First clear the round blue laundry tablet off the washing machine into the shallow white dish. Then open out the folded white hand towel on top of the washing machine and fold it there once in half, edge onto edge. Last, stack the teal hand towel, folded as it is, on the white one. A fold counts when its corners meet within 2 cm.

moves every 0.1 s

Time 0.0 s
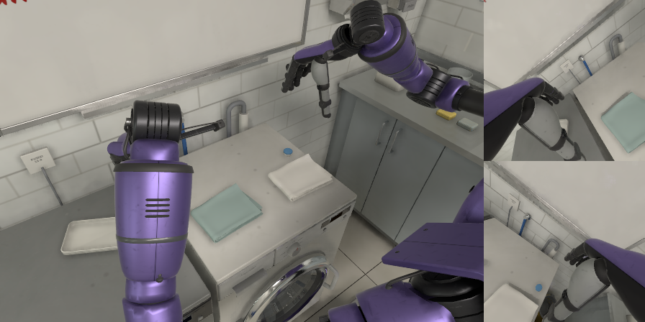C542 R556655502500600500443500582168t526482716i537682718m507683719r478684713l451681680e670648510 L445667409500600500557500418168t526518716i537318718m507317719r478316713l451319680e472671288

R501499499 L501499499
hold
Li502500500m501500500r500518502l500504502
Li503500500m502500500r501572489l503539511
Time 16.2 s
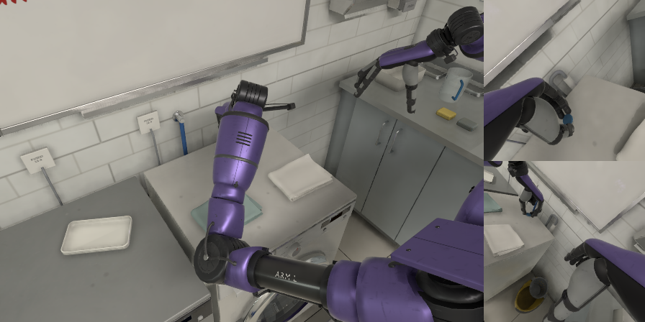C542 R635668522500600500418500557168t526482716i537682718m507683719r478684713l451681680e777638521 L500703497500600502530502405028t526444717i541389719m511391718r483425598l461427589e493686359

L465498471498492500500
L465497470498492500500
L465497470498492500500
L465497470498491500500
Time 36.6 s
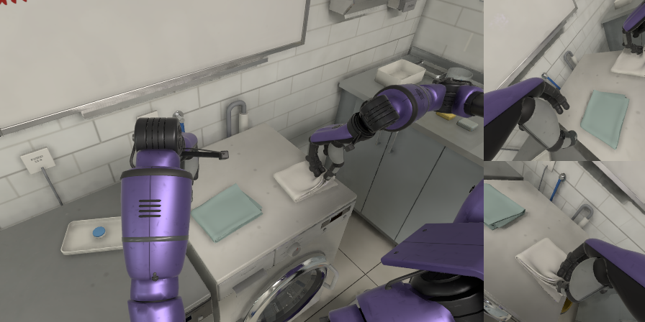C542 R578716471507599492436511576011t527566716i540604718m511604717r483574598l461573589e693661518 L461683422500600499508499400069t526465717i542370719m511370719r483430615l462431604e473674287

Rr500501502l502499502
Rt499497501i501501501m500501501r500499504l502498504
R500500498r500498506l502498505
Rt500498501m500501501r500498506l501498506
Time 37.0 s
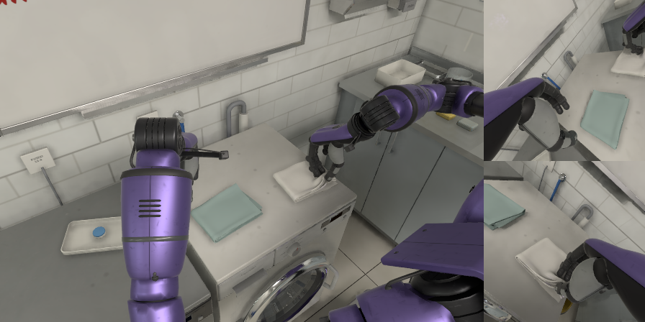C542 R578716471507599492436511576016t526562717i541604719m511604718r483573604l463571593e693661518 L461683422500600499508499400069t526465717i542370719m511370719r483430615l462431604e473674287

Rr500498506l501499505
Rr500498505l500499504
Rr500499504l501499504
R501499499501499501500
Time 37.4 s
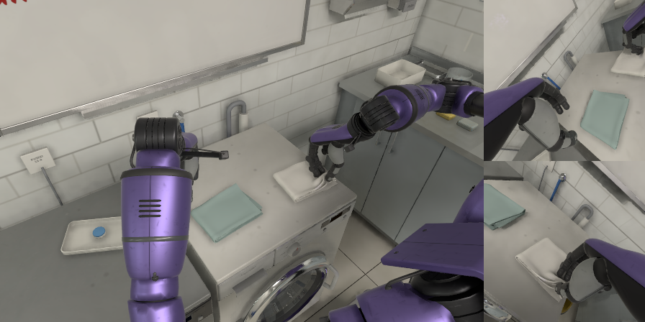C542 R578716471507599492436511576017t527561717i541604719m511605719r483571610l463569599e693661518 L461683422500600499508499400069t526465717i542370719m511370719r483430615l462431604e473674287

R501498498502498502500t500498500i500501500r500500503l500500503
R502496497504498504500t500499500i500499500m500499500r500500504l500500503
R501495498505498505500t500501500i500501500m500501500r500499505l500499504
R501495498505498504500t501510498i499496499m500497499r500500501l500500501
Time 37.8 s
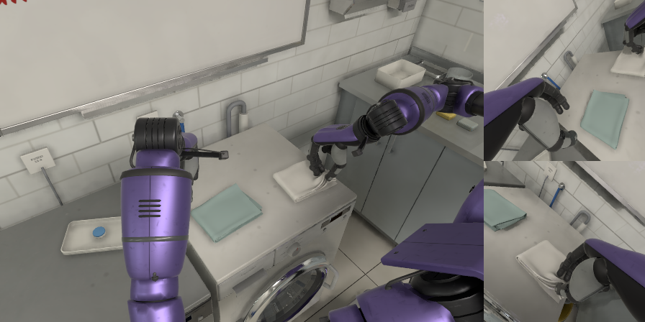C542 R577715471502600498434503575018t527560717i541604719m511604719r483571614l463569603e695661519 L461683422500600499508499400069t526465717i542370719m511370719r483430615l462431604e473674288

R502496498505498504500t502522493i498491497m500491496r500500495l500501496
R502497497504498503500t503532488i498485495m499485494l501501495
R502497498502499502500t502527489i498487495m499487494r500500495l501501496
R501498499501500501500i498488496r500501495l501501496
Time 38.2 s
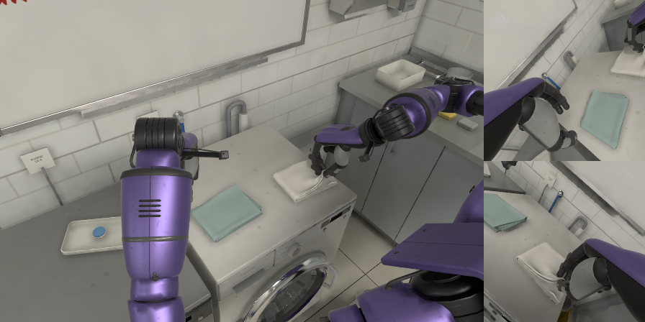C542 R578713471496600504432494573001t527572714i541599717m510599717r483571609l463570598e696660519 L461683422500600499508499400069t526465717i542370719m511370719r483430615l462431604e473674288

Rr500501495l501501496
Ri498488496r500501495l500501496
Ri498487496m500489496r499501495l500501496
Rt503525491r499501495l500501496
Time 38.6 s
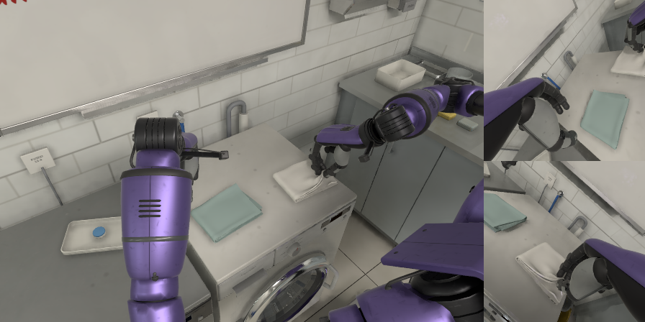C542 R578714471496600504432495573000t527572714i540599718m510599717r483572602l463571593e696660519 L461683422500600499508499400069t526465717i542370719m511370719r483430615l462431604e473674287

Rt503525490m500488495r499501496l500501496
Rt502526490i498487496m499488495r500502497l500501497
R500497499501499501500t502526489i498486495m499487494r500502498l500501498
R500492499r500503498
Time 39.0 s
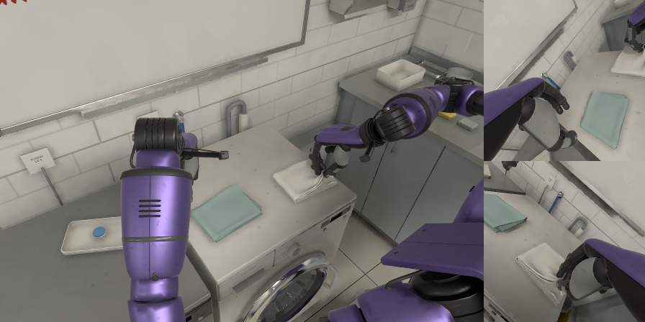C542 R577713471496600505431494573000t528572715i541599718m510599717r483574599l462573589e696660519 L461683422500600499508499400069t526465717i542370719m511370719r483430615l462431604e473674287

R500487498502498502500t502527489i498486495
R499482498503496503500
R499480499504496503500e507490505
R498479499504496503500
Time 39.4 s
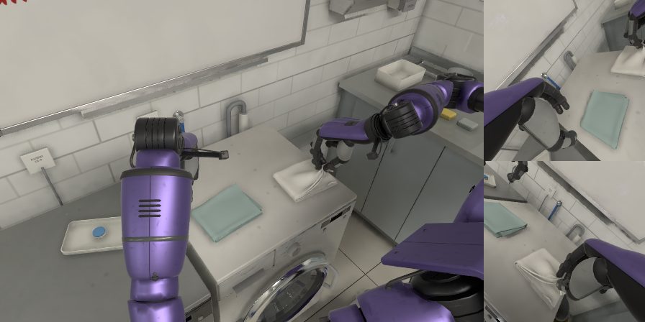C542 R577705471491599509428487569000t528573715i541599718m510599717r483575598l462573589e697657520 L461683422500600499508499400069t526465717i542370719m511370719r483430615l462431604e473674287

R497480498503496503500m499487494
R496481498503497504500
R495480499503498504500
R494481499503498504500
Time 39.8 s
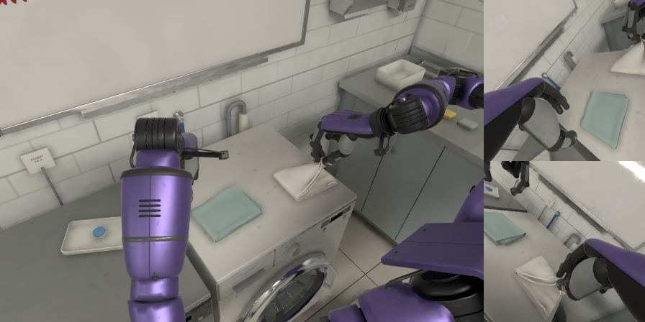C542 R574697471485598514426480565000t528573715i541599718m510599717r483575598l462573589e697653521 L461683422500600499508499400069t526465717i542370719m511370719r483430615l462431604e473674287

R493484498502498503500e502494502
R495488498502498502500
R497492499501499502500
R499496499
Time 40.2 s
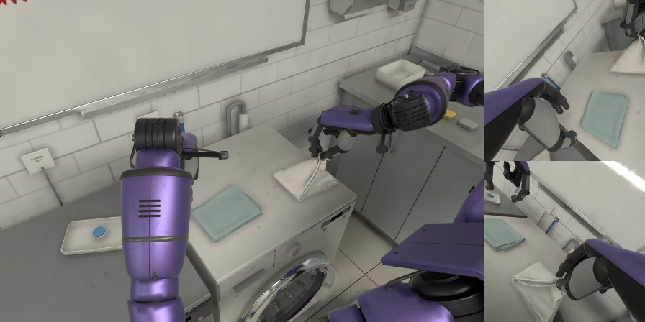C542 R571692471482597515426476563000t528573715i541599718m510599717r483575598l462573589e696650521 L461683422500600499508499400069t526465717i542370719m511370719r483430615l462431604e473674287

hold
hold
hold
hold
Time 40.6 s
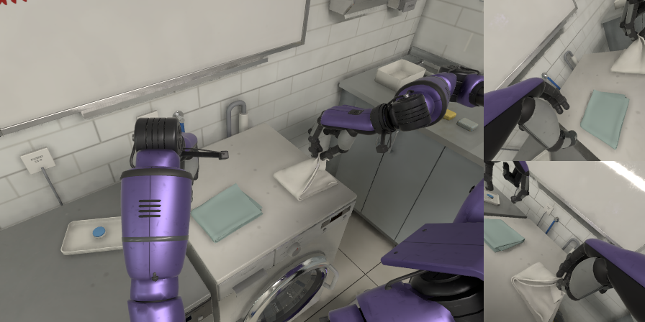C542 R571692471481597515426476563000t528573715i541599718m510599717r483575598l462573589e696650522 L461683422500600499508499400069t526465717i542370719m511370719r483430615l462431604e473674287

hold
hold
R501499498501500500500
hold
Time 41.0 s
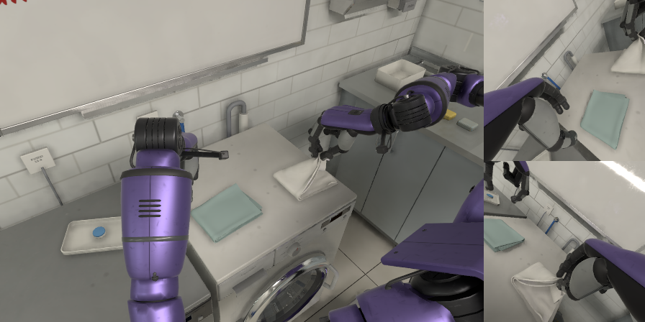C542 R572692471481597516426476563000t528573715i541599718m510599717r483575598l462573589e696650521 L461683422500600499508499400069t526465717i542370719m511370719r483430615l462431604e473674287

hold
R500499499
hold
hold
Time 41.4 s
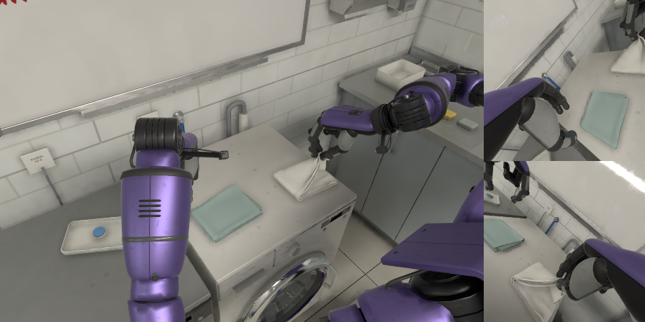C542 R571692471481597516426475562000t528573715i541599718m510599717r483575598l462573589e696650521 L461683422500600499508499400069t526465717i542370719m511370719r483430615l462431604e473674287

hold
hold
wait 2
R499496497499499501500
R496492496498498502500
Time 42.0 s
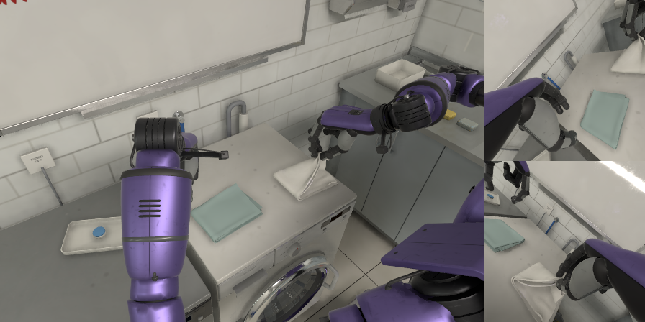C542 R571692471481597515426475562000t528573715i541599718m510599717r483575598l462573589e696650521 L461683422500600499508499400069t526465717i542370719m511370719r483430615l462431604e473674287

R493488495498498504500
R490484494497497506500
R487478493496496507500
R485474493495495508500e512502503
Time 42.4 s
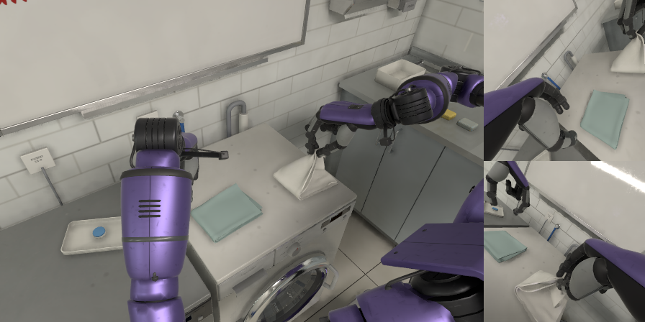C542 R567687469475596511425474560000t528573715i541599718m510599717r483575598l462573589e698650522 L461683422500600499508499400069t526465717i542370719m511370719r483430615l462431604e473674287

R485472494495495509500
R485472495495495509500
R487471497495495509500m500487494
R488471498495495509500e517506503
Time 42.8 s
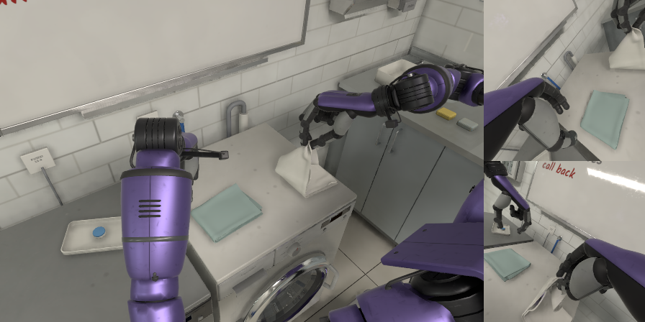C542 R558673466463593500423469556000t528573715i541599719m510598717r483575598l462573589e700649523 L461683422500600500508500400069t526465717i542370719m511370719r483430615l462431604e473674287

R490471499495495509500
R491470500495495509500
R492471502495495508500
R491470505495495508500e516505503
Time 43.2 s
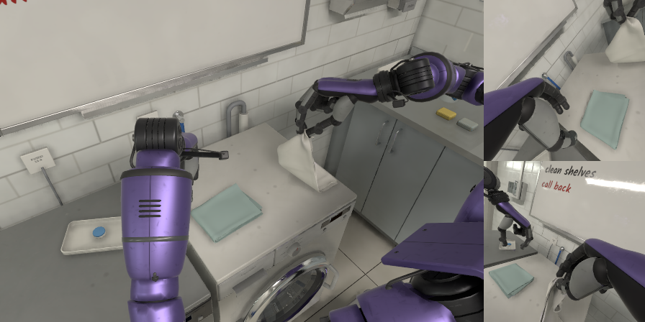C542 R554662465455589492422466553000t528573715i541599719m510598717r483575598l462573589e705649524 L461683422500600500508500400069t526465717i542370719m511370719r483430615l462431604e473673287

R491468505495495508500i497485494
R492467505495495508500
R493467506496496507500
R494468506496496507500
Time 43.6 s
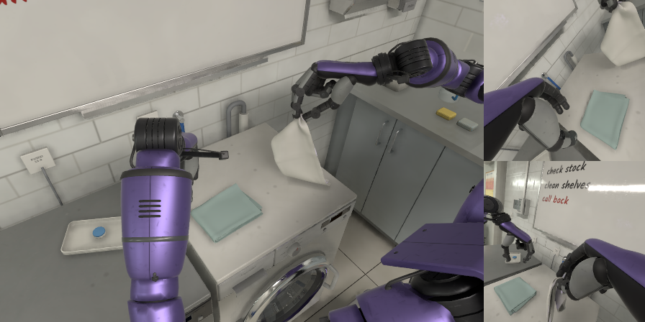C542 R549647467449584481421462548000t529573715i541599719m510598717r483575598l462573589e708647525 L461683422500600500508500400069t526465717i542370719m511370719r483430615l462431604e473674287

R495468506496497507500e509503501
R496467506496497507500
R498467506496497507500
R500469505496497506500
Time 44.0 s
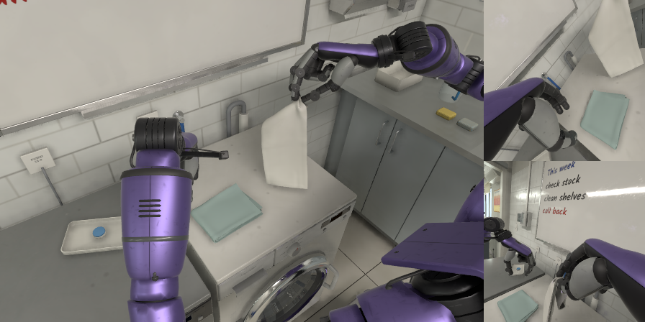C542 R546635469444579474421459546000t529573715i541599719m510598717r483575598l462573589e711645526 L461683422500600500508500400069t526465717i542370719m511370719r483430615l462431604e473673287

R500473505497498505500
R501476504498499504500
R502482502498500503500
R502487501499500503500e503502501
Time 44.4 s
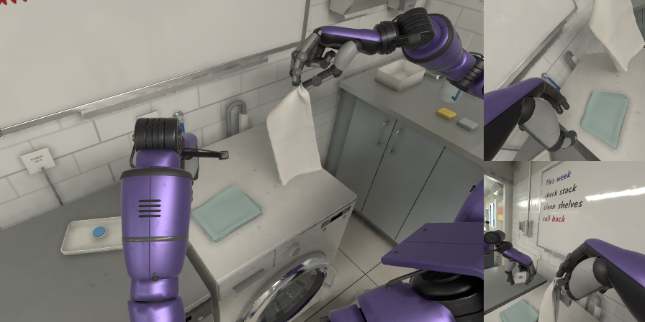C542 R546623471441575469422457545000t529573715i541599719m510598717r483575598l462573589e712643526 L461683422500600499508500400069t526465717i542370719m511370719r483430615l462431604e473673287

R501494500
hold
hold
hold
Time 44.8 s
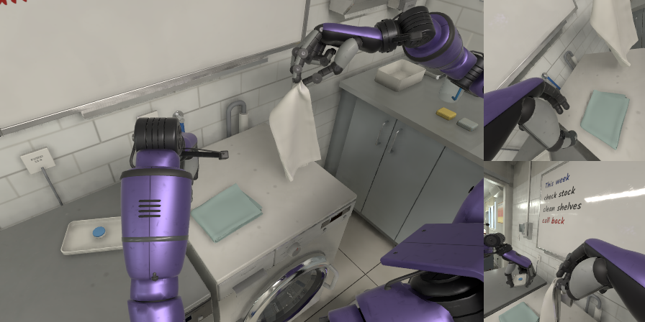C542 R546621472440574469422456545000t529573715i541599719m510598717r483575598l462573589e713642527 L461683422500600499508499400069t526465717i542370719m511370719r483430615l462431604e473674288

hold
hold
hold
hold
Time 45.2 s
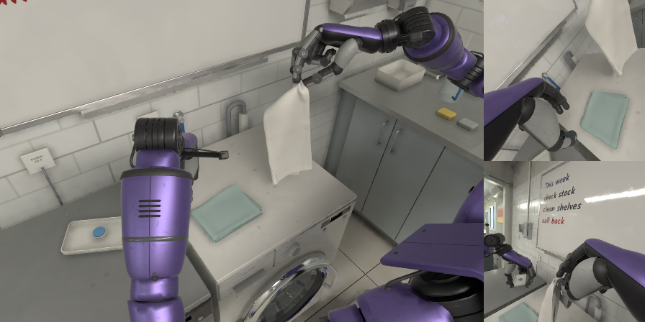C542 R546622472440573469423456545000t529573715i541599719m510598717r483575598l462573589e713642527 L461683422500600499508499400069t526465717i542370719m511370719r483430615l462431604e473674288

hold
hold
hold
hold
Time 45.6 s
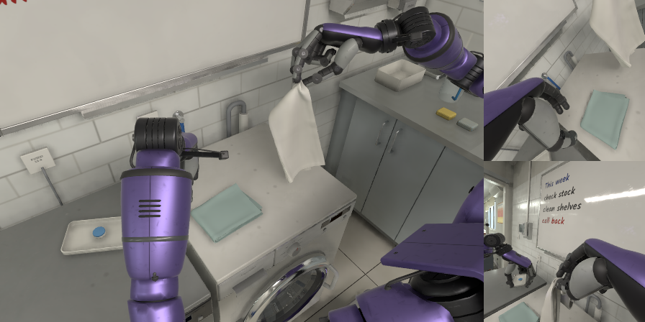C542 R546622472440573469423456545000t529573715i541599719m510598717r483575598l462573589e713642527 L461683422500600499508499400069t526465717i542370719m511370719r483430615l462431604e473674288

hold
hold
hold
hold
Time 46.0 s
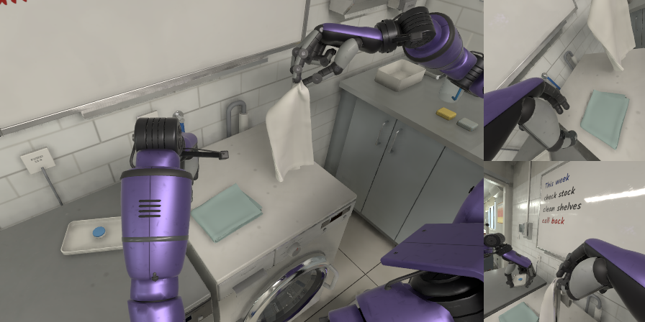C542 R546622472440573469423456545000t529573715i541599719m510598717r483575598l462573589e713642527 L461683422500600499508499400069t526465717i542370719m511370719r483430615l462431604e473674288

hold
hold
hold
hold
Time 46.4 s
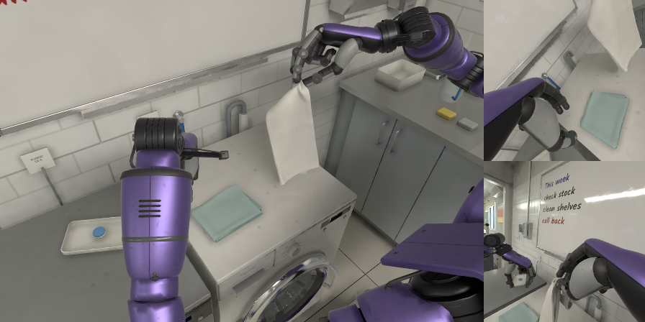C542 R546622472440573469423456545000t529573715i541599719m510598717r483575598l462573589e713642527 L461683422500600499508499400069t526465717i542370719m511370719r483430615l462431604e473674288

hold
hold
hold
hold
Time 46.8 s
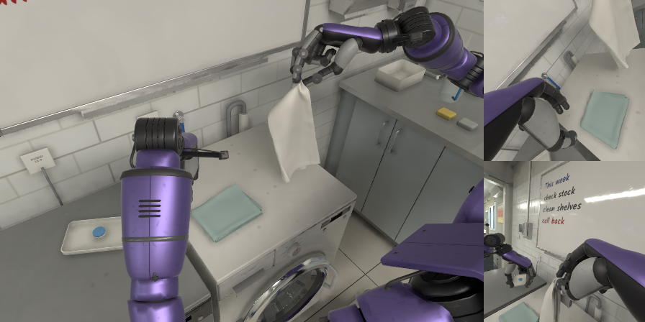C542 R546622472440574469423456545000t529573715i541599719m510598717r483575598l462573589e713642527 L461683422500600499508499400069t526465717i542370719m511370719r483430615l462431604e473674288

hold
hold
hold
hold
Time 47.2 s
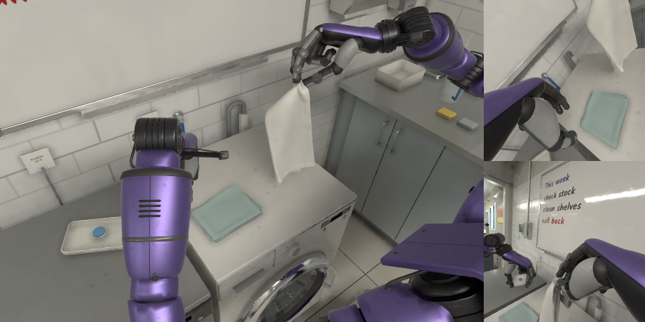C542 R546622472440573469423456545000t529573715i541599719m510598717r483575598l462573589e713642527 L461683422500600499508499400069t526465717i542370719m511370719r483430615l462431604e473674288

hold
hold
hold
hold
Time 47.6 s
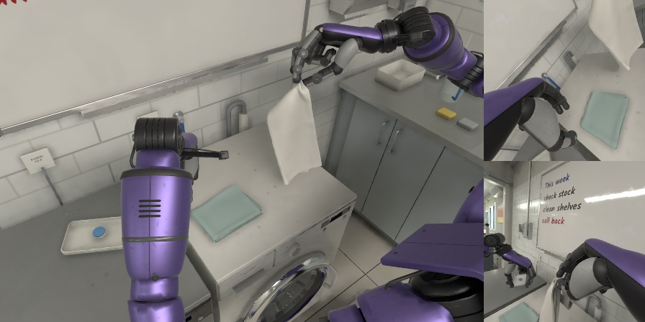C542 R546622472440573469423456545000t529573715i541599719m510598717r483575598l462573589e713642527 L461683422500600499508499400069t526465717i542370719m511370719r483430615l462431604e473674288

hold
hold
hold
hold
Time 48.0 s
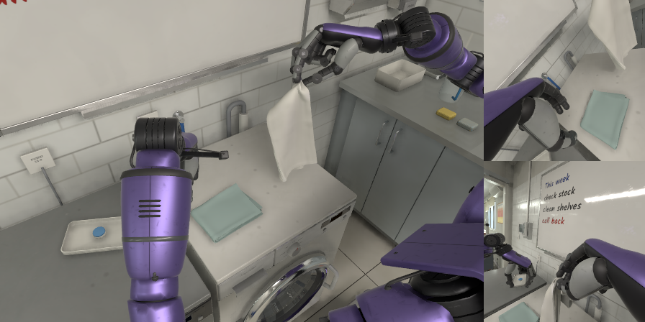C542 R546622472440573469423456545000t529573715i541599719m510598717r483575598l462573589e713642527 L461683422500600499508499400069t526465717i542370719m511370719r483430615l462431604e473674288

hold
hold
hold
hold
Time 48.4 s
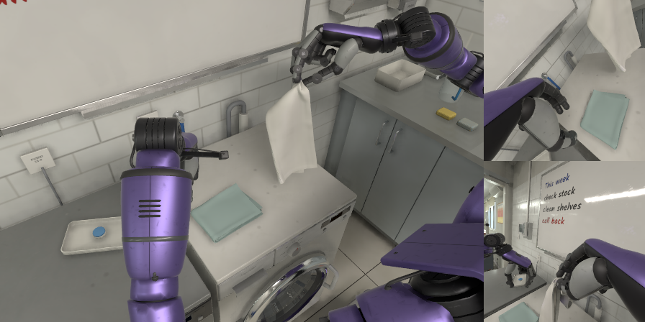C542 R546622472440573469423456545000t529573715i541599719m510598717r483575598l462573589e713642527 L461683422500600499508499400069t526465717i542370719m511370719r483430615l462431604e473674288

hold
hold
hold
hold
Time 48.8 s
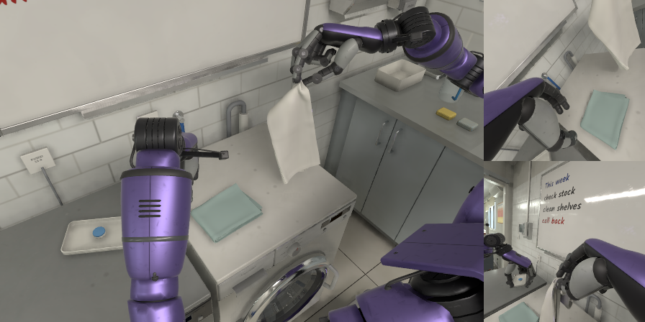C542 R546622472440573469423456545000t529573715i541599719m510598717r483575598l462573589e713642527 L461683422500600499508499400069t526465717i542370719m511370719r483430615l462431604e473674288

hold
hold
hold
hold
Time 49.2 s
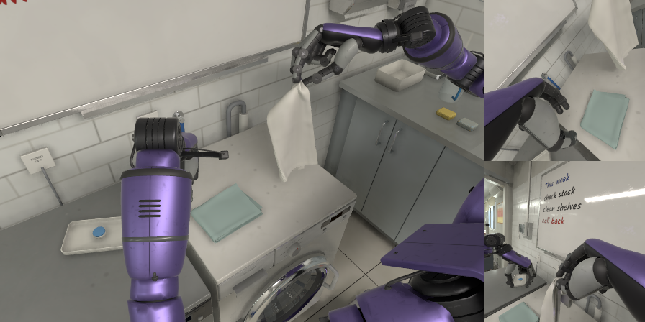C542 R546622472440573469423456545000t529573715i541599719m510598717r483575598l462573589e713642527 L461683422500600499508499400069t526465717i542370719m511370719r483430615l462431604e473674288

hold
hold
hold
hold
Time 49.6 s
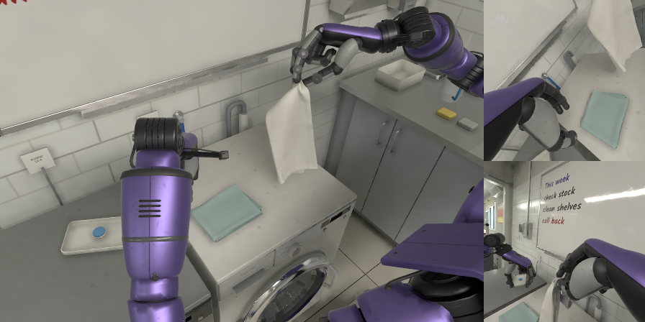C542 R546622472440573469423456545000t529573715i541599719m510598717r483575598l462573589e713642527 L461683422500600499508499400069t526465717i542370719m511370719r483430615l462431604e473674288

hold
hold
hold
hold
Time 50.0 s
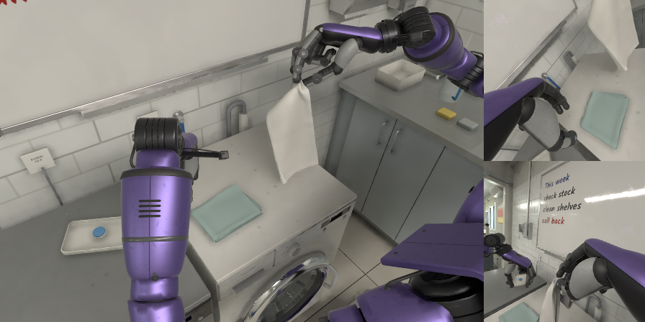C542 R546622472440573469423456545000t529573715i541599719m510598717r483575598l462573589e713642527 L461683422500600499508499400069t526465717i542370719m511370719r483430615l462431604e473674288

hold
hold
hold
hold
